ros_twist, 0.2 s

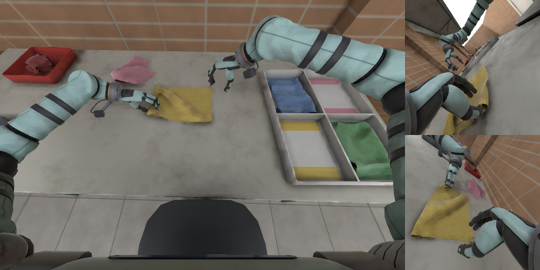R 570 -58 102, -7 9 -99, 57 82 4, 44, tips 12 11 104, 18 67 105, 3 68 105. L 527 198 22, 4 -42 -90, -8 90 -43, 30, tips 13 -18 104, 17 -61 105, 3 -61 105. Base. Head 0 49. Camera 192 1 449, 46 0 -89, 0 -100 0

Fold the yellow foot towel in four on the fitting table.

right_twist: {linear: {x: 0.000, y: 0.000, z: 0.000}, angular: {x: 0.00, y: 0.00, z: 0.00}}
right_gripper: {position: 0.044}
right_thumb: {thumb_x: 0.000, thumb_y: 0.000, thumb_z: 0.000}
right_index: {index_x: 0.000, index_y: 0.000, index_z: 0.000}
right_middle: {middle_x: 0.000, middle_y: 0.000, middle_z: 0.000}
left_twist: {linear: {x: 0.026, y: -0.018, z: 0.010}, angular: {x: 0.00, y: 0.00, z: 0.00}}
left_gripper: {position: 0.030}
left_thumb: {thumb_x: 0.000, thumb_y: 0.000, thumb_z: 0.000}
left_index: {index_x: 0.000, index_y: 0.000, index_z: 0.000}
left_middle: {middle_x: 0.000, middle_y: 0.000, middle_z: 0.000}
cmd_vel: {linear: {x: 0.000, y: 0.000}, angular: {z: 0.00}}
head: {pan: 0.00, tilt: 0.00}
